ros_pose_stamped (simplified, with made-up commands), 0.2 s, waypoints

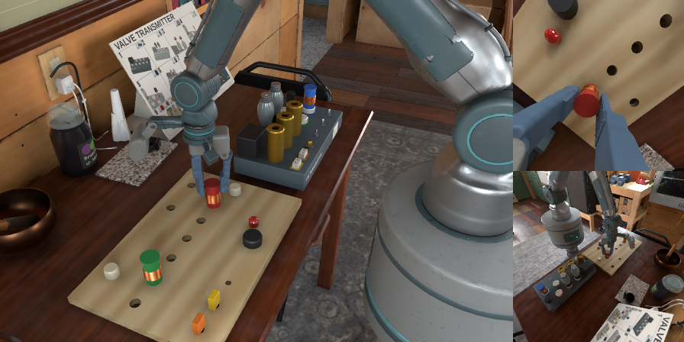R 536 132 67, 0 0 -100, 73 68 0, 32. Camera -32 693 696, 48 -64 -59, -80 -60 0
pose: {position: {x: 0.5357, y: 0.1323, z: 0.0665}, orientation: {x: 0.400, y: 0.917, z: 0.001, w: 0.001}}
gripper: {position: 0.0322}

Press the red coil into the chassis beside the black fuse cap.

pose: {position: {x: 0.5352, y: 0.1318, z: 0.0757}, orientation: {x: 0.399, y: 0.917, z: 0.001, w: 0.000}}
gripper: {position: 0.0000}
